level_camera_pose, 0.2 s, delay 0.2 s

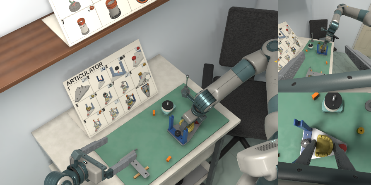R 191 1467 1018, -18 96 22, 78 0 63, 55. L -95 1174 716, 65 33 68, 75 -23 -62, 128. Camera 1522, -1 77 64, 100 2 0
R548867505482596522578500563055 L476794429565533568575477438128

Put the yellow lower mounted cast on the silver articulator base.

R548868504482596523578500563042 L476794429565533568576477438128
